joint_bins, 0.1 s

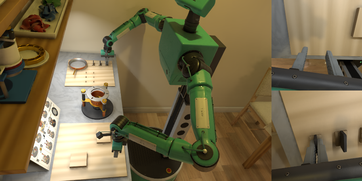R joints 46 77 -79 100 73 -60 -65, 450 -511 32, 0 0 -100, 100 2 0, 5. L joints 30 71 -52 115 66 -79 30, 445 408 101, 0 1 -100, -17 -99 -1, 42. Torso joints 804. Base. Camera 562 966 1015, -21 -73 -65, -98 15 14

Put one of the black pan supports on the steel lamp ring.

129 129 129 129 128 127 128 0 128 128 128 128 128 128 128 97 128 128 128 128
